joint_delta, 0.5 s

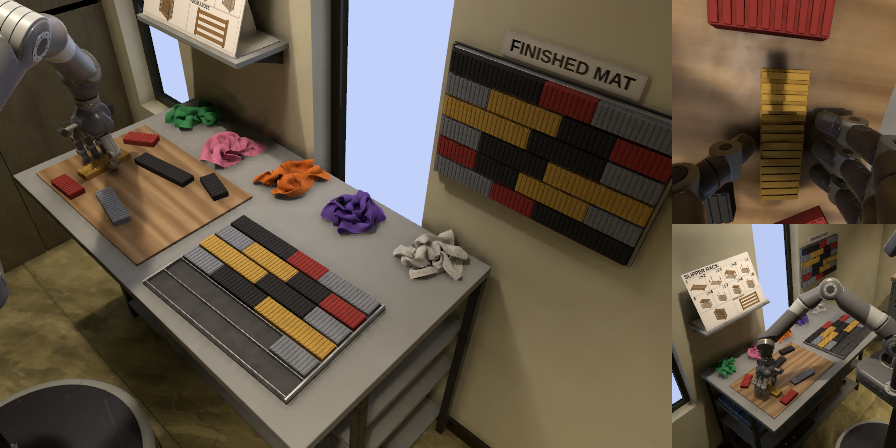R joints -26 53 33 88 -45 54 -54, 463 484 40, -3 9 -100, -31 95 9, 58, tips 0 -42 176, 30 39 178, 0 39 178, -30 39 178. Torso joints 730. Base. Camera 292 -976 955, 42 62 -66, 83 -55 1

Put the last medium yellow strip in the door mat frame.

R500502499503500493504467t500531492i500480497m500481497r500482497 B500500500
